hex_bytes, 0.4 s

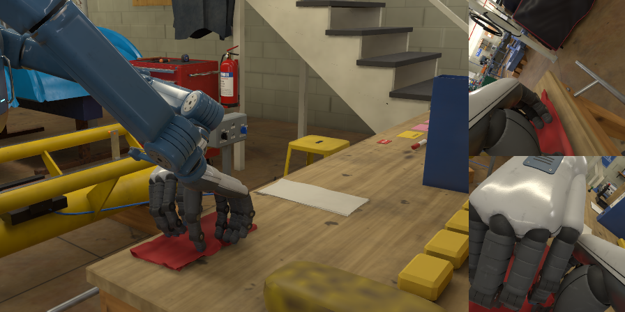R -52 464 968, 0 100 1, 62 -1 79, 46, tips 22 34 176, 30 101 178, 6 101 177, -17 96 173, -39 99 155. L -120 455 1022, 21 95 -24, 63 5 77, 56, tips 22 -28 177, 30 -105 178, 6 -105 178, -17 -106 172, -39 -109 155. Camera 1345, 0 28 96, 100 1 0

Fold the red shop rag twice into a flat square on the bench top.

801801800800800800A7B8008008008008008008008008008008008008008008008227F3870800800800968800800800800800800800800800800800800800800800
